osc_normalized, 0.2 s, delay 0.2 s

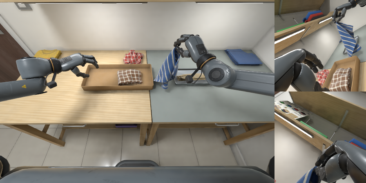R 584 -185 325, 77 28 -58, 54 20 82, 0, tips 18 45 121, 25 60 125, 6 60 126, -14 43 57. L 544 230 224, 32 -38 -87, -56 67 -50, 50, tips 16 -13 123, 27 -80 125, 6 -80 124, -13 -40 66. Base. Head 0 54. Camera 117 0 635, 59 0 -81, 0 -100 0

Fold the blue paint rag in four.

[0.000, 0.000, 0.000, 0.000, 0.000, 0.000, 1.00, 0.000, 0.000, 0.000, 0.000, 0.000, 0.000, 0.000, 0.000, 0.000, 0.000, 0.000, 0.000, 0.000, 0.000, 0.000, 0.000, 0.000, 0.000, -0.05, 0.000, 0.000, 0.000, 0.000, 0.000, 0.000, 0.000, 0.000, 0.000, 0.000, 0.000, 0.000, -0.028, 0.000, 0.001, 0.000, 0.000]
